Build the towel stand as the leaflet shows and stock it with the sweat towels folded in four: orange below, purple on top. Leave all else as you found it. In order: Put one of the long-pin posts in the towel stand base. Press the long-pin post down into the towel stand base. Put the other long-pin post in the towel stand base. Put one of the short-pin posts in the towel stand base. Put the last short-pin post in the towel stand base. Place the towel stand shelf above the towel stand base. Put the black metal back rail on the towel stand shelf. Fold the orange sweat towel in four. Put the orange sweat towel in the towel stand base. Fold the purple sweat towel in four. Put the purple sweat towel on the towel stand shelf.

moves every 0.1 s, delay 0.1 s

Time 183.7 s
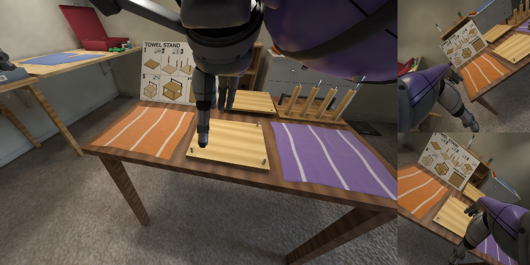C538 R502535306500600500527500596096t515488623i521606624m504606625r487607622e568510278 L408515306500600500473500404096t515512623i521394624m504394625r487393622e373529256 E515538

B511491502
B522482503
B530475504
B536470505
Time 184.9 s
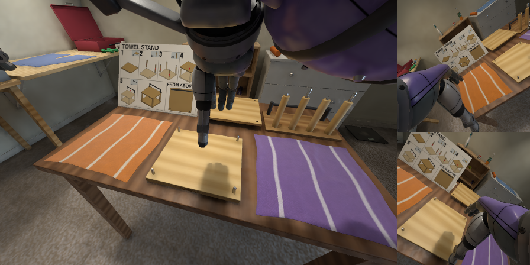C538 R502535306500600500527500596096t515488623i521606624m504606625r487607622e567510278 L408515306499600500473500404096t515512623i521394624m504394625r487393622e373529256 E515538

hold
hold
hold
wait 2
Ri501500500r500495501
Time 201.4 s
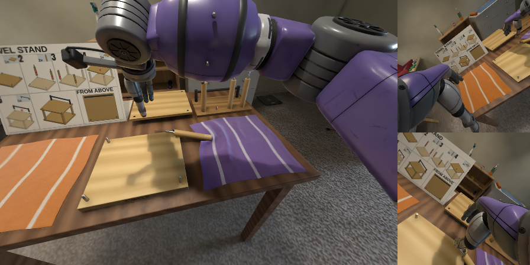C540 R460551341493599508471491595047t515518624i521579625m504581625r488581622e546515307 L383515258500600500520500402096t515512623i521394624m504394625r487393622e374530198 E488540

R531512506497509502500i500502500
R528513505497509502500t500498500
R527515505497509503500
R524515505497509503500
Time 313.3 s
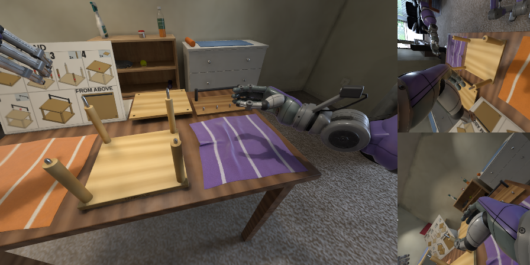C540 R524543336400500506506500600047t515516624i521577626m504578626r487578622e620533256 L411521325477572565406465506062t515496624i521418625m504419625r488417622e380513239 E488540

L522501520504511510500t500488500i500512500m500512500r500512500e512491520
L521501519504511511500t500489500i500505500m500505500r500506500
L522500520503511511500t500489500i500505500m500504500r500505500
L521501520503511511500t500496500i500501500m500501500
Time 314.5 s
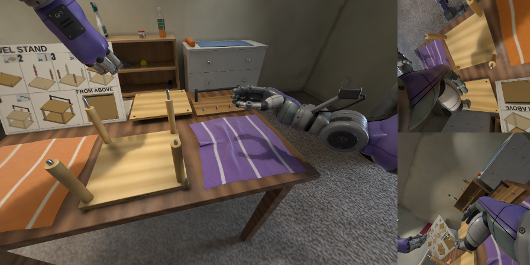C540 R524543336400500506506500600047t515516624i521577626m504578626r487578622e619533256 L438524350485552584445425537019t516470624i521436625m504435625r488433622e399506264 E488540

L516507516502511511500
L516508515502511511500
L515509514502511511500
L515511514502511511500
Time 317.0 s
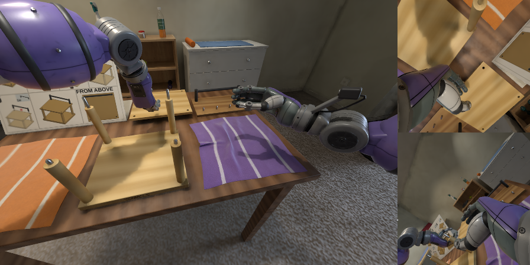C540 R524543336400500506506501600047t515516624i521577626m504578626r487578622e620533256 L455557369505544590503410544022t515472624i521435625m504434625r488433622e415511278 E488540

hold
L499500500
hold
hold
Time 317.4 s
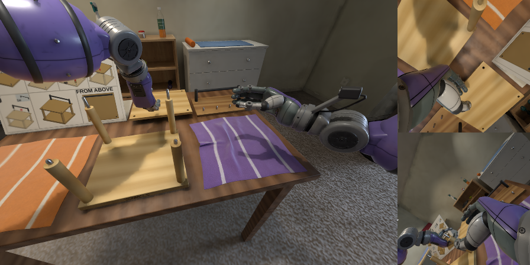C540 R524543336400500506506500600047t515516624i521577626m504578626r487578622e619533256 L455557370506544590503410544022t515472624i521435625m504434625r488433622e416506277 E488540

hold
L500505500e501499500
L501511500e501501501
L501517500e500506502
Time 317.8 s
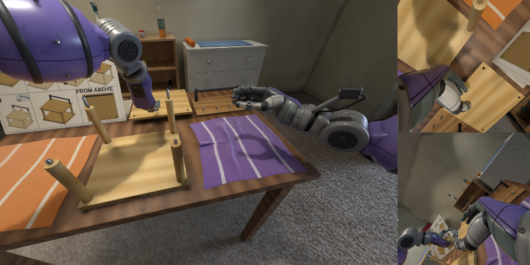C540 R524543336400500506506500600047t515516624i521577626m504578626r487578622e620533256 L455558370505544590503410544022t515472624i521435625m504434625r488433622e416506277 E488540

L500521500e499510503
L499524500e499510503
L500523501
L500524500
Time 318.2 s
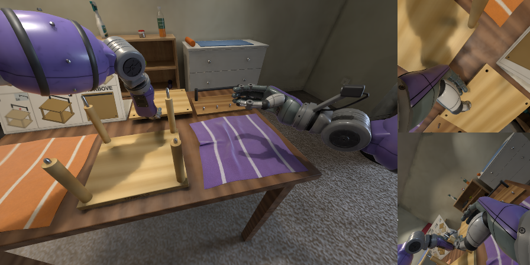C540 R524542336400500506506500600047t515516624i521577626m504578626r487578622e620533256 L455566369505544590503410544022t515472624i521435625m504434625r488433622e416509278 E488540

L500525500501500500500
L500520500
L500517499502500500500
L500513499
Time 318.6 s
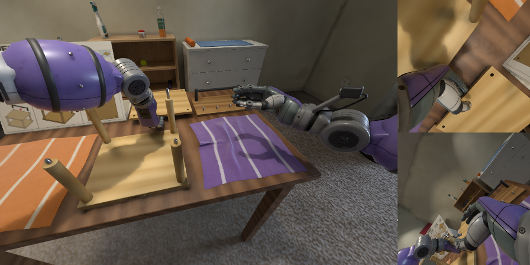C540 R524543336400500506506500600047t515516624i521577626m504578626r487578622e620533256 L455576370505543590503410543022t515472624i521435625m504434625r488433622e416514279 E488540

L499509499501500500500
L499504500
hold
hold
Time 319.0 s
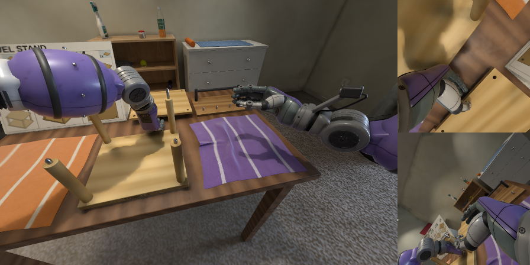C540 R524543336400500506506500600047t515516624i521577626m504578626r487578622e620533256 L455578369506541591503409541021t515472624i521435625m504436625r488433622e415515279 E488540

L499502502498500500500m500497501
L499500502495500500500m500496501
L499500503493500501500m500496501
L500500503492500501500e513499506
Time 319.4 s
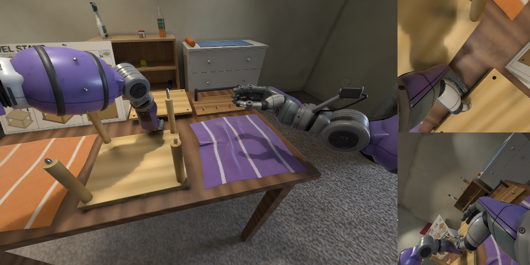C540 R524543336400500506506501600047t515516624i521577626m504578626r487578622e620533256 L454578370506546588503411546022t515472624i521435625m504434625r488433622e416516280 E488540

L500500505493500501500
L500501507495500500500
L500502505497500500500m500501500
hold
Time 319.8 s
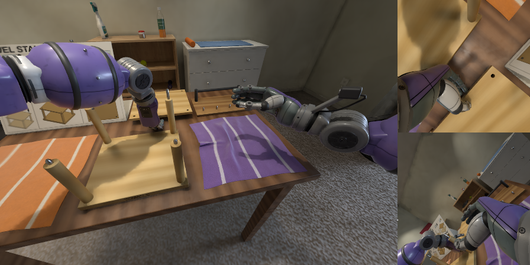C540 R524543336400500506506500600047t515516624i521577626m504578626r487578622e619533256 L454579372505554584503416554023t515472624i521435625m504434625r488433622e421517283 E488540

hold
hold
L499500502
L499500504501500500500m500499500
L499500506
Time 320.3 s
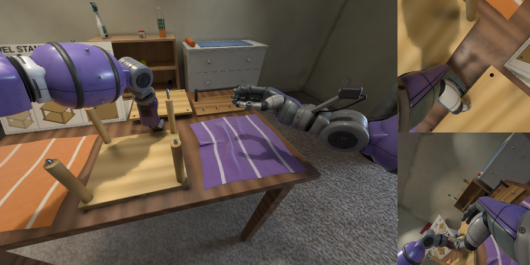C540 R524543336400500506506500600047t515516624i521577626m504578626r487578622e620533256 L454579372505555584504416555022t515472624i521435625m504434625r488433622e422518283 E488540

L498500508502500500500
L498501508
L498501508502500500500
L498500509503500500500
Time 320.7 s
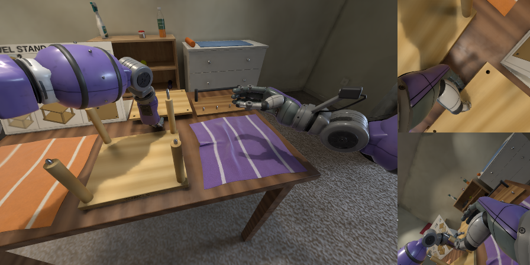C540 R524543336400500506506500600047t515516624i521577626m504578626r487578622e620533256 L453579376505553585503415553022t515472624i521435625m504435625r488433622e423519284 E488540

L497500510503500500500
L498500509503500500500
L498500507503500500500
L499500505m500498500
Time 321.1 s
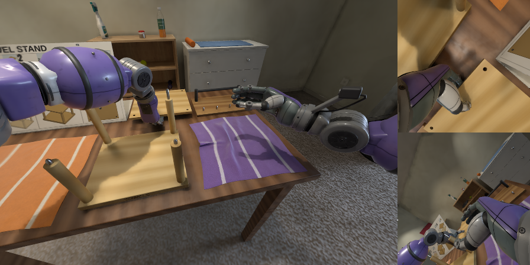C540 R524543336400500506506500600047t515516624i521577626m504578626r487578622e620533256 L453579379505550587503413549023t515472624i521434625m504435625r488433622e425521285 E488540

L499500503502500500500
Lm500498501
hold
L500501501500500500500
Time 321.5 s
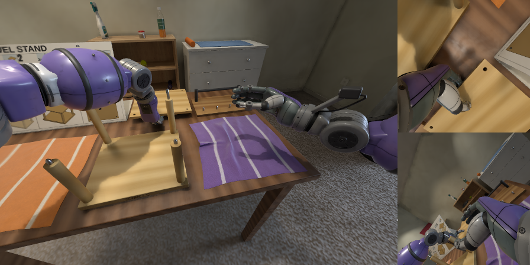C540 R524543336400500506506500600047t515516624i521577626m504578626r487578622e619533256 L452579380505548588503412548023t515472624i521434625m504434625r487433622e425521285 E488540

Lr500501499
hold
Lt500498500m500502500
Lt500496500i500499500m500505500
L501501501m500502500r500500501
Lt500497500m500499499r500499500
L500500500t500497500m500499499
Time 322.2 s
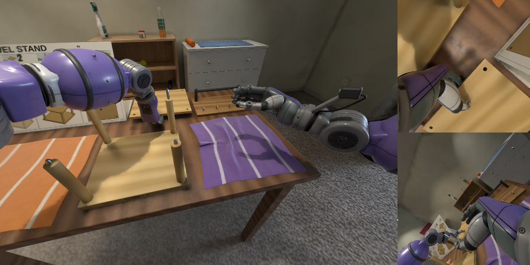C540 R524543336400500506506500600047t515516624i521577626m504578626r487578622e620533256 L452579380505548588503412548019t515469624i521433625m504437626r487434621e425521285 E488540

Lt500497500m500499500
Lt500497500
Lt500497500
Lt499497500
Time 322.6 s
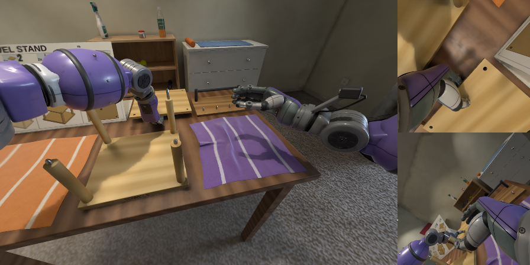C540 R524543336400500506506500600047t515516624i521577626m504578626r487578622e620533256 L452579380505548588503412548015t516465624i521433625m504436625r487433621e425521285 E488540

Lt499497500
Lt500497500
Lt500497500
L500500500502500500500t500501500m500501500
L500499500504500500500t501488495i500508498m500505498r500501500
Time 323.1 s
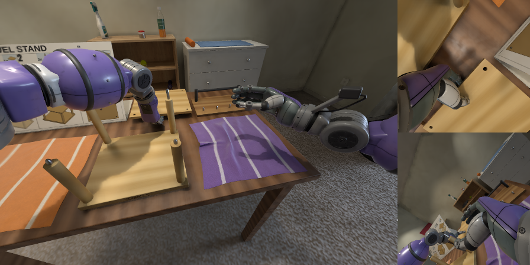C540 R524543336400500506506500600047t515516624i521577626m504578626r487578622e619533256 L452579380505548588503412548012t515462624i521433625m504436625r487433621e425521285 E488540

L500498500506500500500t503476488i499515495m500509496r500503499
L500496500507500499500t504469483i499519493m500512495r500504499
L500495500508500499500t504472485i499517494r500504499e491492495
L499494500508500500500m501512495
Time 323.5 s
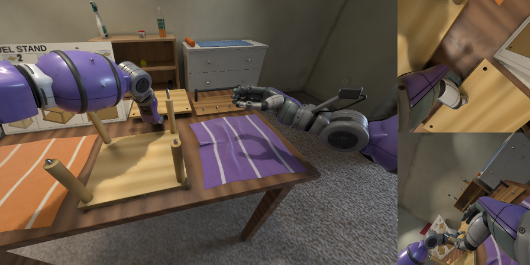C540 R524543336400500506506500600047t515516624i521577626m504578626r487578622e620533256 L452578380506541591503409541005t515457622i521437624m504437625r487434621e422520283 E488540

L499494501508500500500
L500495501508500499500r501503500
L501493501508500499500
L501492500508500499500
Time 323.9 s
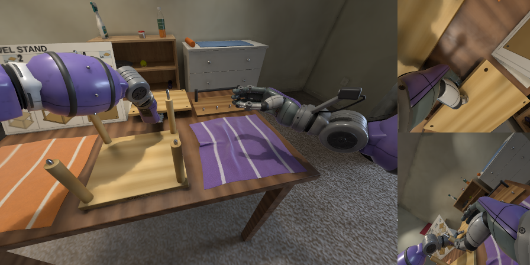C540 R524543336400500506506500600047t515516624i521577626m504578626r487578622e619533256 L452576381506530595502405530004t515457622i520438624m504438625r488436621e419518282 E488540

L500493500508500500500
L499493501508500500500t504471485r500502499
L500492501508500499500
L500492501508500499500
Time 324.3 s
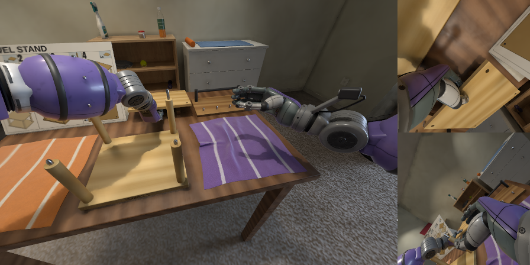C540 R524543336400500506506500600047t515516624i521577626m504578626r487578622e619533256 L452573381506519598502402519004t516457623i520438624m504439624r488438621e416517280 E488540

R500500500 L500491502509501499500e497497499
L501490502509501500500e497497498
L501491502507500500500
L501492501506500499500
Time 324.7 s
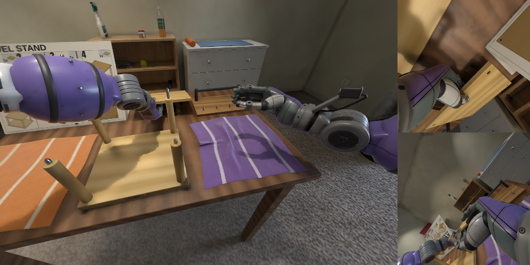C540 R524543336400500506506501600047t515516624i521577626m504578626r487578622e620533256 L453568382507507600501400507004t516458623i520438624m504439624r488439620e414515279 E488540

L500495501505500499500t503470483m500509497r500501500
L500495501504500500500
hold
L500498500502500500500
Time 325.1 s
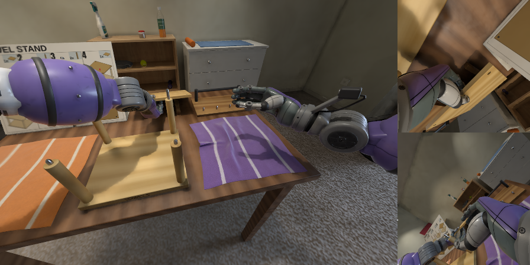C540 R524543336400500506506501600047t515516624i521577626m504578626r487578622e620533256 L453566383506501600500400501005t516459624i520439624m504439624r488440620e413516278 E488540

L500499500
hold
L500499500t502469483r500501500
L500497500503500500500
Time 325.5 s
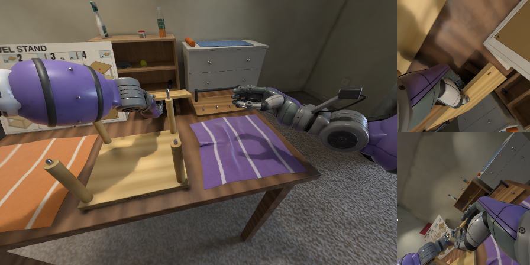C540 R524543336400500506506500600047t515516624i521577626m504578626r487578622e620533256 L453566382506500600500400500005t516458624i520438624m503439624r488440620e413516278 E488540

L500495501504500500500
L500494501506500500500
L500494501507500500500
L501493500507500499500
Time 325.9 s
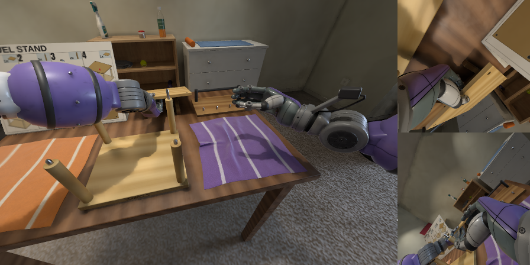C540 R524543336400500506506500600047t515516624i521577626m504578626r487578622e619533256 L453564383506495600500400495005t516458624i520438624m503439624r488440620e412517278 E488540

L502492501507500499500t501469482i500514495m501509497r500502500
L501493501507500500500
L501495500506500500500
L500496500504500500500
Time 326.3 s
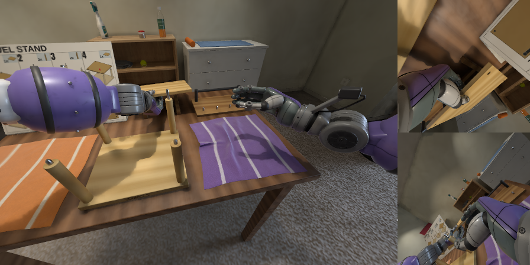C540 R524543336400500506506500600047t515516624i521577626m504578626r487578622e619533256 L453561383506487599500401487005t516458623i520438624m504439624r488441621e411519278 E488540

L500496501503500500500r500503499
hold
hold
hold
